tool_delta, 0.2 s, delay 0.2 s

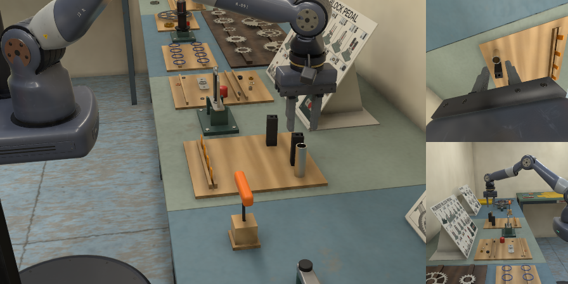R 173 476 961, -1 100 1, -99 0 -16, 38. Base. Camera 1456, -1 47 88, 100 2 0

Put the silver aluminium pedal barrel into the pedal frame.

R501499524500500501498 B500500500
